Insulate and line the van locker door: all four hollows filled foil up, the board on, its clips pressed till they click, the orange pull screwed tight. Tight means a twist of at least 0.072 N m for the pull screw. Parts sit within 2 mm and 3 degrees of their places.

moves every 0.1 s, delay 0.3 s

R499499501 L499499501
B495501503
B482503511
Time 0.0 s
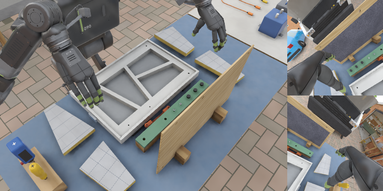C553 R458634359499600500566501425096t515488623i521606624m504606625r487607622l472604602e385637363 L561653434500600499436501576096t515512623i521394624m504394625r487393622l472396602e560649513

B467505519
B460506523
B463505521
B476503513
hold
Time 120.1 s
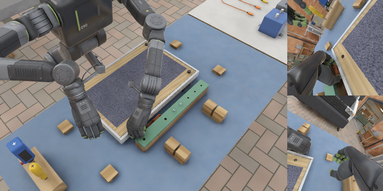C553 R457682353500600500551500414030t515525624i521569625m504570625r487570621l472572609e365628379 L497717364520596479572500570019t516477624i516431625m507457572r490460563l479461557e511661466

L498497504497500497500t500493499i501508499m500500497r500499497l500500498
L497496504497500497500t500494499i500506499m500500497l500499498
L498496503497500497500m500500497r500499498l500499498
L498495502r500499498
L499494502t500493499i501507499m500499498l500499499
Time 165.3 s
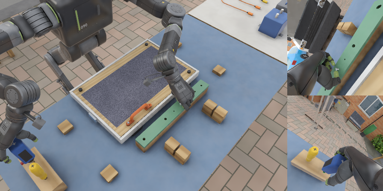C553 R398682331500600500430501428079t515498624i521593625m504593625r488593621l472595607e345636387 L542711399524596513452500587010t518471606i518435608m506457575r490460566l479461560e534663490

hold
Ri500501500 Lt500495500i501505500
hold
Li500505500
Lt500498500i500505500
Li500505500
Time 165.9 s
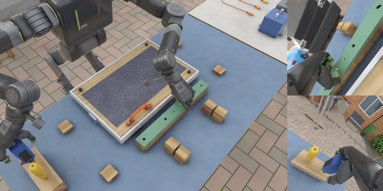C553 R398682331500600501430501428076t515501624i521592625m504592625r488593621l472593608e345636387 L543711399524596513452500587005t518467606i518439608m506457575r490460566l479461560e534663490

Lt500498500i501505500
Lt500498500i501505500
Lt500497500i501505500
Lt500501499i500501499
Lt500498498i500502498m500500498r500500498l500500498
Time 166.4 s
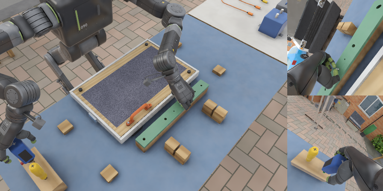C553 R398682331500600500430501428076t515501624i521592625m504592625r488593621l472593608e345636387 L543711399524596513452500587000t518464607i519445608m506457575r490460566l479461560e534663490

Lm500500497r500500497
Lt500496498i500503499m500500497l500500497
Lm500500497r500500497
Lm500500497r500500497l500500498
Lt501496498m500500497r500500497l500500498
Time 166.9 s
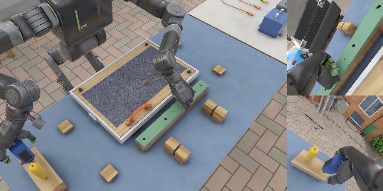C553 R398682331500600501430501428076t515501624i521592625m504592625r488593621l472593608e345636387 L543711399524596513451500587000t517465606i519446608m506456572r490460564l479461558e534663490

hold
Lm500500497r499499498l500499498
Rt500506500i500495500m500495500r500494500l500495501 L500497501
L500494501
Rt500506500i500495500m500495500r500495500l500495501 L500490502
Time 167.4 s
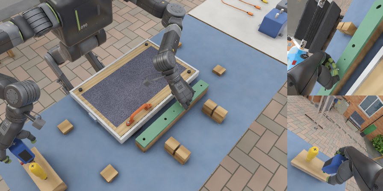C553 R398682331500600500430501428076t515501624i521592625m504592625r488593621l472593608e345636387 L543710399524596513452500587000t518465606i519446608m507456568r490460560l478460555e534663490

Rt500505500i500495500m500495500r500495500l500499499 L500487502
Rt500505500i500495500m500495500r500495500l499501499 L500484502
Rt500505500i500495500m500495500r500495500l499503498 L499481501
Rt500505500i500495500m500495500r500495500l499503498 L493481501
Rt500504500i500495500m500495500r500495500l499504498 L481484501
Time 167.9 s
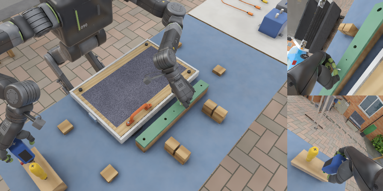C553 R398682331500600500430501428061t515509624i521585625m504585625r488585621l474583611e345636387 L543706399524596513452500587000t518465606i519446608m507456566r490459559l478459554e535661490

Rt500504500i500495500m500495500r500495500l499508498 L467489500e494494490
Rt500504500i500495500m500495500r500495500 L454494499e490496485
Rt500504500i500495500m500495500r500495500 L448497500
Rt500504500i500495500m500495500r500495500 L450499501500499500500
Rt500504500i500495500m500495500r500495500 L459502501
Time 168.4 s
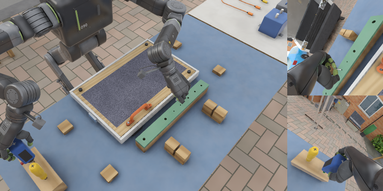C553 R398682331500600500430500428045t515516624i521576625m504576625r488576621l473588610e345636387 L529699399524596513452500588000t518464606i519446608m507456566r490459559l478459554e533658486

Rt500499500i500495500m499500500r500495500 L471507501
Rt501512498i500494499m500497499 L484511501
Rt502527493i500488497m500494498l500499500 L493513501
Rt503538488i500483495m501490497 L499510501
Rt503535488i499481494l500498500 Lt500497499i501504497r500499500
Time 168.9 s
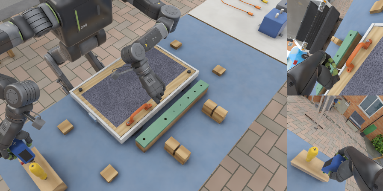C553 R398682331500600500430501428039t515518624i521571626m504572625r488568621l472590609e345636387 L510702399524596513451500587000t518464606i519446608m507456566r490459559l478459554e526661479

Rt503535488i499478494m500487496r500498500l500498501
Rt503534488l500497501
Rr500498500l500498500 L500499502
Rl500501500
Rl500501500
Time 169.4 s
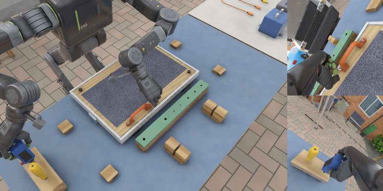C553 R398682331500600500431500428036t516522624i521572626m504573625r488567621l472588610e345636387 L509705399524596513451500587000t518465607i519447608m507456566r490458559l478459554e526662479

hold
Rl501500500
L499499502
L499501503
L498502503
L498502503
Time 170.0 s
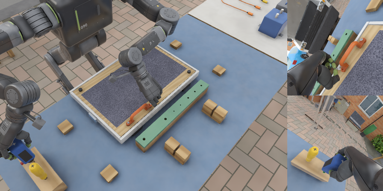C553 R398682331500600500430501428036t516522624i521573626m503573625r488566621l473587610e345636387 L509705399524596513451500587000t518465607i519447608m507456566r490458559l478459554e526662479

L498501502
hold
L500500501
hold
L500500500
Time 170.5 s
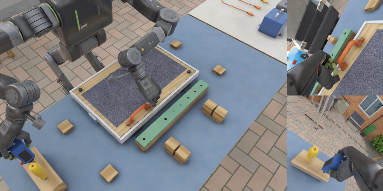C553 R398682331500600500430501428036t516522624i521573626m503573625r488566621l473588610e345636387 L509706399524596513451500587000t518465607i519447608m507456566r490458559l478459554e526663479

hold
hold
L500500502
hold
L500500501t500496498i500503499
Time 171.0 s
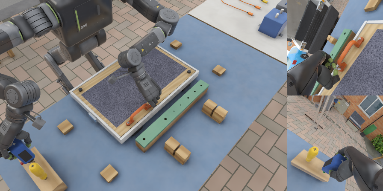C553 R398682331500600501430501428036t516522624i521573626m503573625r488566621l473588610e345636387 L509707399524596513451500587000t518465607i519447608m507456566r490458559l478459554e526663479

L500500501
hold
L500500502
L501501501
L501501501
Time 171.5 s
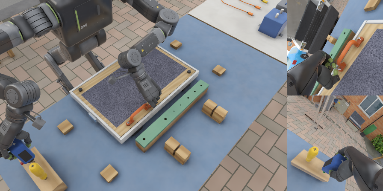C553 R398682331500600501430501428036t516522624i521573626m503573625r488566621l473588610e345636387 L509707399524596513451500587000t518465607i519447608m507456566r490458559l478459554e526664479

L500501501
Rt502534488i500478493l500501500 L500501500
L501502500
hold
hold
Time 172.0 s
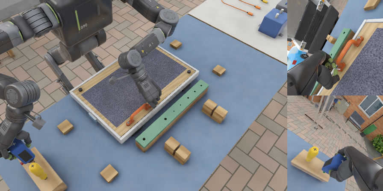C553 R398682331500600500430501428036t516522624i521572626m503573625r488566621l473588610e345636387 L509708399524596513451500587000t518465607i519447608m507456566r490458559l478459554e526664479

L500499501
hold
hold
Lt500498499i500502499
Lt500501500i500501500
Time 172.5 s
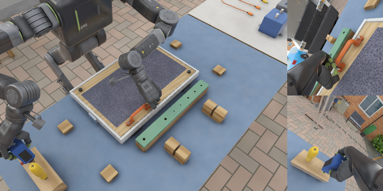C553 R398682331500600501430501428036t515522624i521572625m504573625r488566621l473588610e345636387 L509709399524596513451500587000t518465607i519447608m507456566r490458559l478459554e526665479

Li500499500
Lt500502500i500498500
Lt500503500i499495500m500500501r500500501l500500501
Lt500508501i499489499m500500502r500500502l501501502
Lt500506501r500500503l501501504
